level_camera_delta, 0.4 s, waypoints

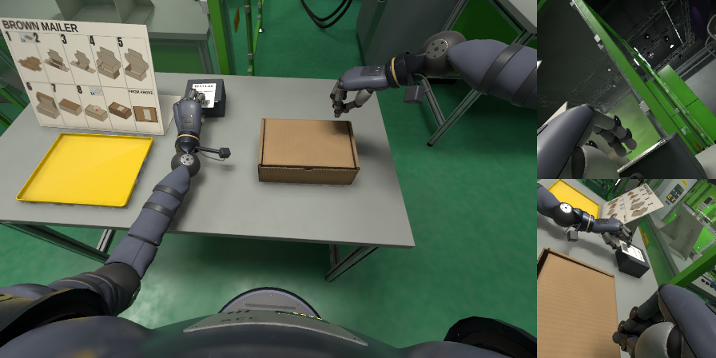R 180 421 457, -15 99 7, -89 -17 42, 0, tips 13 50 121, 21 49 125, 3 49 124, -12 51 122, -28 53 110. L -208 508 582, -3 45 89, 2 89 -45, 26, tips 15 -26 124, 24 -67 126, 6 -68 125, -10 -40 66, -21 -40 60. Camera 1386, 0 85 53, 100 0 0

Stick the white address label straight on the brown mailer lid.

R500500500500500500500t507529481i497479489m502490495r500501500l501501500 L500500502499500500484t500492500i500511500m500509500r500500500l500500500
